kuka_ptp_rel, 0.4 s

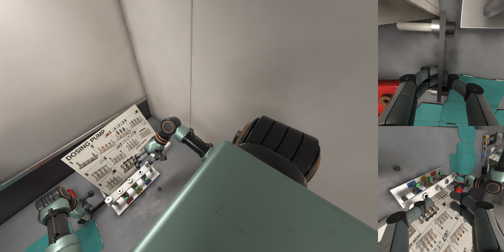R joints -2 15 112 58 -89 -62, 443 -140 208, 19 68 -70, 18 68 71, 34, tips 0 -26 145, 12 25 146, -12 25 147. L joints 29 -8 50 -7 -81 3, 546 159 20, -4 0 -100, -100 4 4, 2, tips 0 9 145, 12 -10 147, -12 -10 146. Torso joints 908. Base. Head -50 50. Camera 103 -60 816, 41 -49 -77, -77 -64 0

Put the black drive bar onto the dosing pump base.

R: PTP_REL {A1 -0.05, A2 0.05, A3 0.05, A4 0.05, A5 0.04, A6 0.01}
R: GRIP(33.8)
L: PTP_REL {A1 -3.73, A2 1.47, A3 9.28, A4 1.11, A5 -5.39, A6 -1.85}
L: GRIP(0.0)
